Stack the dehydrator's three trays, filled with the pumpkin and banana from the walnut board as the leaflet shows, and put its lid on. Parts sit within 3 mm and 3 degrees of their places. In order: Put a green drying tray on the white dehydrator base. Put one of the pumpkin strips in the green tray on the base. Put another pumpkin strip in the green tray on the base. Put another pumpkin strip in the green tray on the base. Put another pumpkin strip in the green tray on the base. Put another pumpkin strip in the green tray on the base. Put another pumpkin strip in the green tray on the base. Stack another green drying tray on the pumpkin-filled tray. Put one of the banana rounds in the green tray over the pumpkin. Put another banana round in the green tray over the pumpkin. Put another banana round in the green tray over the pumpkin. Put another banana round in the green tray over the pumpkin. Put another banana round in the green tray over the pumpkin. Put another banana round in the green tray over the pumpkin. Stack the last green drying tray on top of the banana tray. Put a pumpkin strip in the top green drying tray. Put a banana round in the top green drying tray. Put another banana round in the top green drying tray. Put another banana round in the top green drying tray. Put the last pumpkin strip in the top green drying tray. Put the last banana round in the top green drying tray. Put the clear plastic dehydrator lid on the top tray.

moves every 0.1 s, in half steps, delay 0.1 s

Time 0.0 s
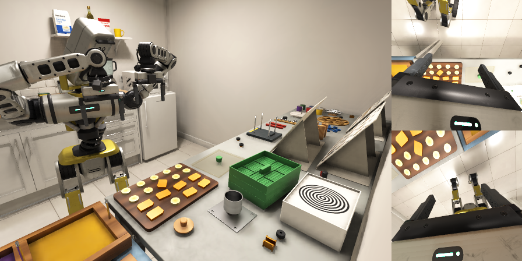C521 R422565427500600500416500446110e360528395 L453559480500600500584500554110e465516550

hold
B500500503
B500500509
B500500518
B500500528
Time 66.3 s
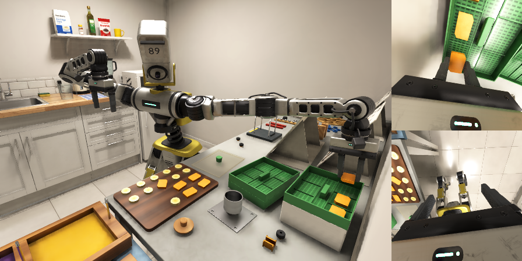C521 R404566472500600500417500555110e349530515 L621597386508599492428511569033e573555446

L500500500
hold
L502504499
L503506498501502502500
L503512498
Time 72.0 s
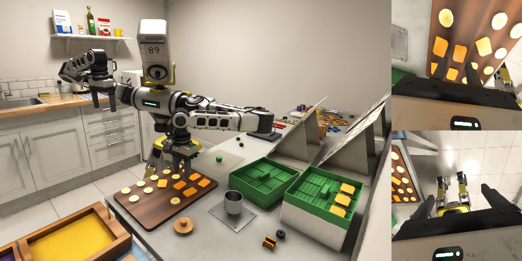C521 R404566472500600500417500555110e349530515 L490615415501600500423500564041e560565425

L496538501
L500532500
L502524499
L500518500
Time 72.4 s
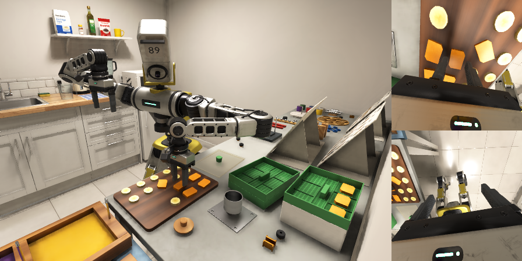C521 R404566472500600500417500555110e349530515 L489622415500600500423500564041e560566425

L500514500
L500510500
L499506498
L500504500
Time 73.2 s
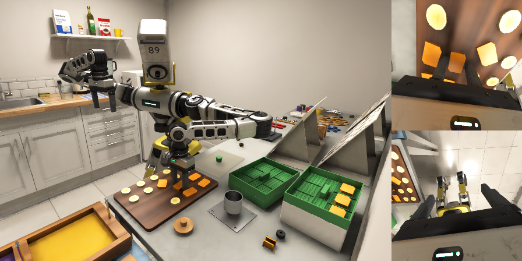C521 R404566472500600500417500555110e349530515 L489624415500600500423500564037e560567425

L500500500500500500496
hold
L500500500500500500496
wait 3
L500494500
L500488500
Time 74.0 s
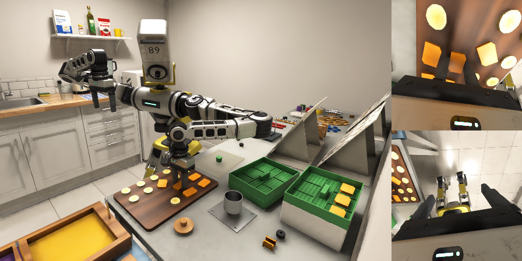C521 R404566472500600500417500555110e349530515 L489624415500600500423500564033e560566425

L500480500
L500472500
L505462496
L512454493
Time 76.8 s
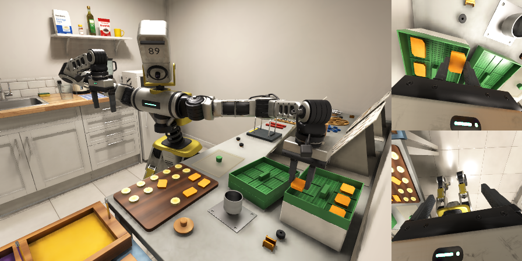C521 R404566472500600500417500555110e349530515 L580597376500600500428500569033e573557446

L504502495
hold
hold
hold
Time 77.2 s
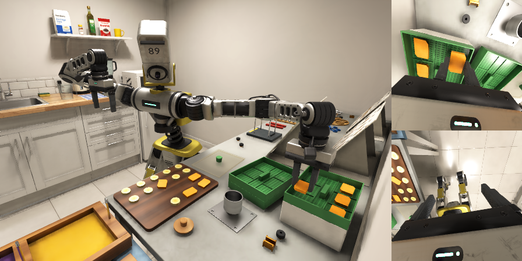C521 R404566472500600500417500555110e349530515 L581597375500600500428500569033e573557446

L501502502500502500500
L500506503
L500512503
L500516500
L500520500
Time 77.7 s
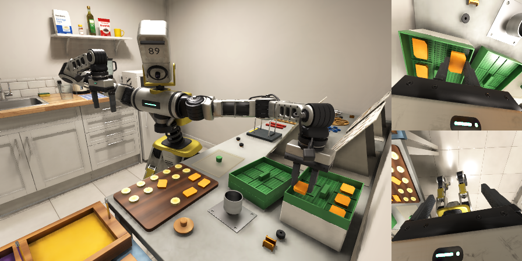C521 R404566472500600500417500555110e349530515 L581599376500600500429500570033e574557446

L500520500
L500518500
L500518500
L498516501
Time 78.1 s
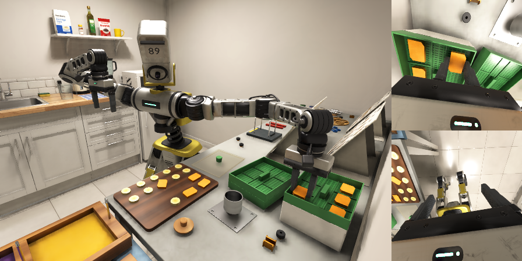C521 R404566472500600500417500555110e349530515 L581603376500600500429500570033e574557447

L500512500
L500508500
L500508500
L500506500
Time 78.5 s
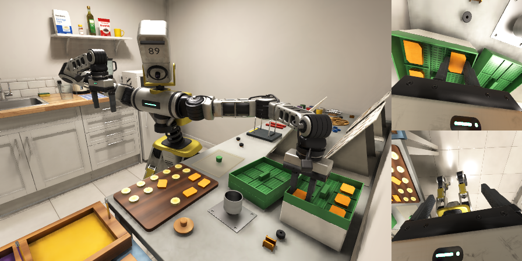C521 R404566472500600500417500555110e349530515 L581606376500600500429500570033e574557447

L500504500
hold
hold
hold
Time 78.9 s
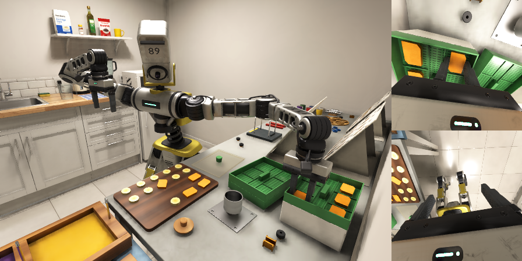C521 R404566472500600500417500555110e349530515 L581607376500600500429500570033e574557447

L500500500500500500514
L500500500500500500504
L500498500
L500492500
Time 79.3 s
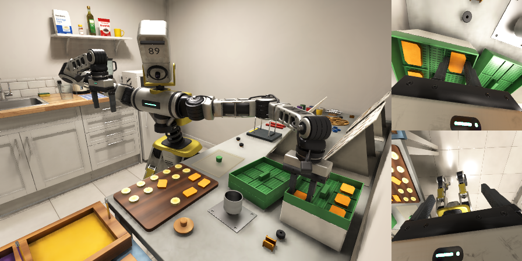C521 R404566472500600500417500555110e349530515 L581607376500600500429500570037e574557447

L500484500
L500478500e499508496
L500470500
L499458498
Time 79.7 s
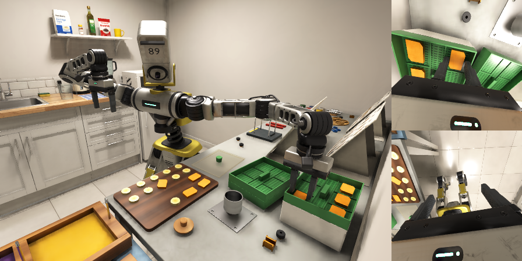C521 R404566472500600500417500555110e349531515 L581600376500600500429500570037e574558447

L486458508500500500504
L464468522500502500500
L444480532
L427492539503502500500
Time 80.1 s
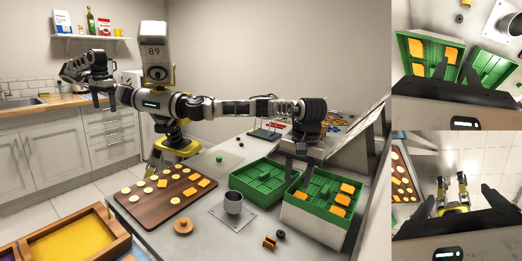C521 R404565473500600500417500555110e349531515 L573594380500600499429500571041e575556450

L417500539503504500500e509500526
L412504535500504500500
L410506529498504501500
L409510528501506502500
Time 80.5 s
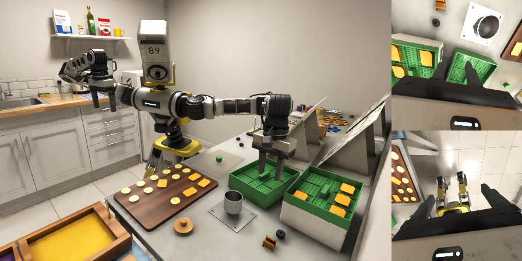C521 R404566473500600500417500555110e349530515 L555595387501600499431501573041e576556454

L409512525501506502500
L409514525501506502500e497510485
L410518526501504502500
L410520526501504502500
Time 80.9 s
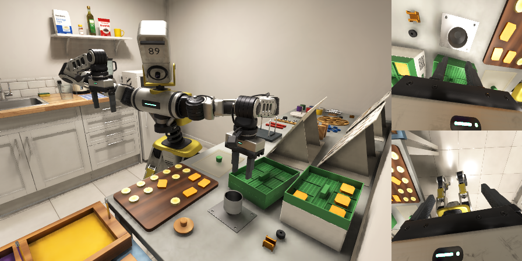C521 R404566473500600500417500555110e349531515 L535598393500600500434500576041e575557451

L409522525501504502500
L412524525501504502500
L415526526
L415530526
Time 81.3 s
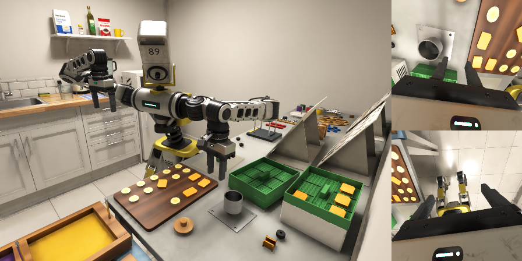C521 R404565472500600500417500555110e349531515 L516603399500600501436500577041e572559442

L421534524
L432538523
L449540518
L467544512
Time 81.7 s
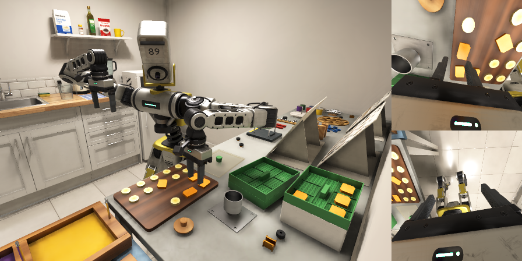C521 R404566472500600500417500555110e349531515 L501611403500600501436500577041e566562433

L480542507
L492538503
L498532501
L501526502
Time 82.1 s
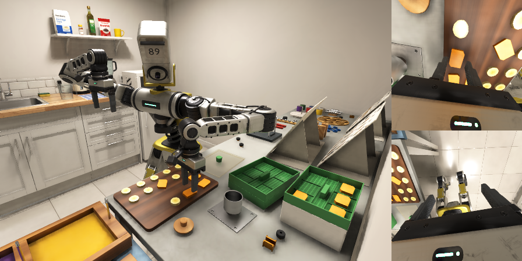C521 R404566472500600500417500555110e349531515 L498620404500600501436499577041e565563431

L502520499
L500516500
L500512500
L500508500
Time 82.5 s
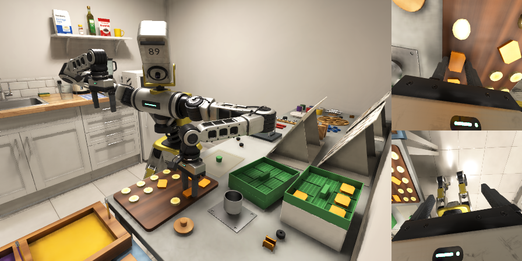C521 R404566472500600500417500555110e349531515 L498624404500600501436499577041e565564431

hold
hold
L500500500500500500496
hold
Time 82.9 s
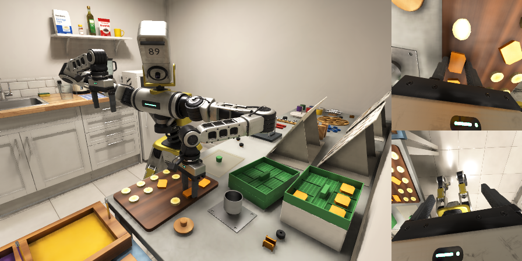C521 R404566472500600500417500555110e349531515 L498624404500600501436499577038e565564431

L500500500500500500496
hold
L500500500500500500496
hold
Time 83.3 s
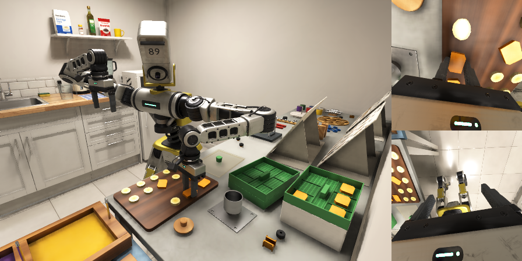C521 R404566472500600500417500555110e349531515 L499624404500600501436499577033e565564431

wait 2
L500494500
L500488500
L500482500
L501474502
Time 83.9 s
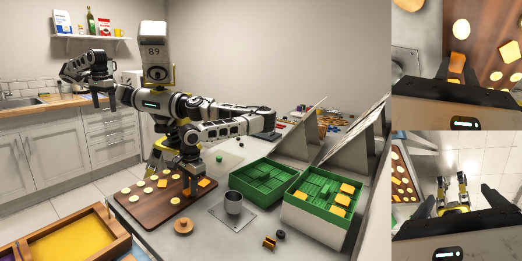C521 R404566472500600500417500555110e349531515 L499621404500600501436499577033e565563431

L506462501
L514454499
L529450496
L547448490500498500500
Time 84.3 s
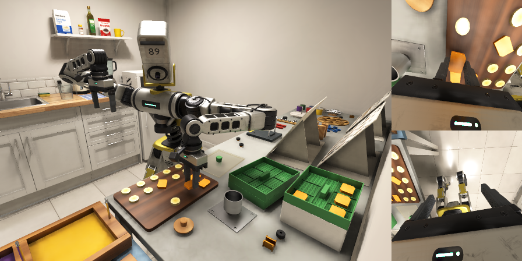C521 R404566472500600500417500555110e349531515 L502612404500600501436499577034e567561434

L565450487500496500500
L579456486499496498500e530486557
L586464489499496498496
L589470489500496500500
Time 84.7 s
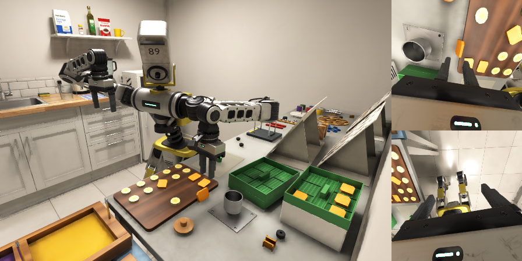C521 R404565472500600500417500555110e349530515 L518602401500600500434500575029e574558446

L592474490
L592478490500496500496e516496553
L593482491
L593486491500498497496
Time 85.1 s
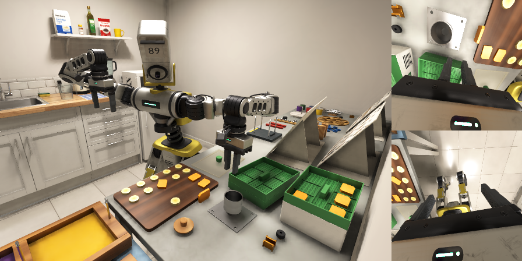C521 R404565472500600500417500555110e349530515 L541597399499600500432499574018e577556459

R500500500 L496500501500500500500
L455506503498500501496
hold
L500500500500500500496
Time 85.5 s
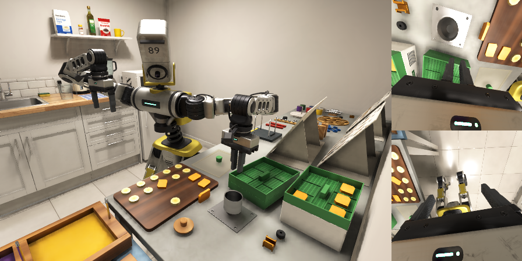C521 R403565472500600500417500555110e349530515 L538598399499600500432500574014e577555459

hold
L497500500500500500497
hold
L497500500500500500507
